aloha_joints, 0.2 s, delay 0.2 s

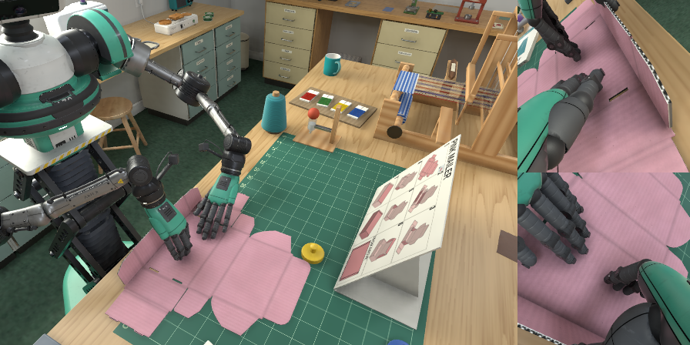R joints 51 24 -59 97 39 -93 53, 462 -41 916, -34 -2 -94, 94 5 -34, 87, tips 29 3 125, 21 106 124, 4 105 125, -13 107 122, -28 104 102. L joints 46 39 -53 82 86 -63 -56, 497 124 867, 1 -3 -100, -18 98 -3, 30, tips 55 -104 74, 27 -143 97, 5 -153 101, -17 -145 97, -40 -121 88. Torso joints 329. Base. Camera 949 -414 1615, -39 66 -64, 85 53 3
[0.799, 0.682, -0.925, 1.434, 1.504, -1.105, -0.970, 0.31, 0.055, -0.104, 0.074, 0.027, -0.143, 0.097, 0.005, -0.153, 0.101, -0.017, -0.145, 0.097, -0.040, -0.121, 0.088, 0.886, 0.424, -1.023, 1.695, 0.682, -1.625, 0.917, 0.91, 0.029, 0.003, 0.125, 0.021, 0.106, 0.124, 0.004, 0.105, 0.125, -0.013, 0.107, 0.122, -0.028, 0.104, 0.102, 0.329, 0.000, 0.000, 0.000]

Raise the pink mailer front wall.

[0.813, 0.668, -0.942, 1.416, 1.487, -1.124, -0.966, 0.27, 0.055, -0.104, 0.074, 0.027, -0.144, 0.097, 0.009, -0.146, 0.110, -0.017, -0.145, 0.097, -0.040, -0.120, 0.088, 0.901, 0.393, -1.015, 1.612, 0.737, -1.647, 0.874, 0.66, 0.030, 0.020, 0.124, 0.021, 0.106, 0.124, 0.004, 0.108, 0.126, -0.013, 0.107, 0.122, -0.028, 0.104, 0.102, 0.328, 0.000, 0.000, 0.000]
